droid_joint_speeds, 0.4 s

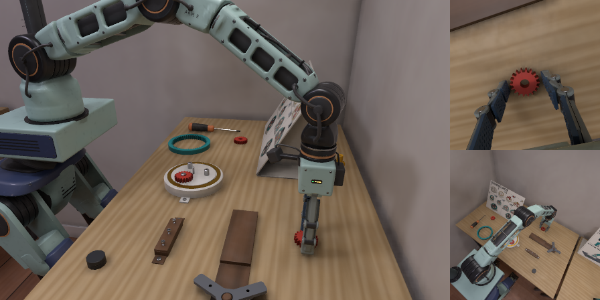R joints 8 65 -8 60 8 56 -15, 663 -133 22, 0 0 -100, 1 100 0, 59. Torso joints 354. Base. Camera 600 -701 466, -17 89 -42, 98 19 -1

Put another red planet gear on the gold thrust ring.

[0.00, 0.00, 0.00, 0.00, 0.00, 0.00, 0.00, 0.69, 0.000, 0.000, 0.000, 0.000]
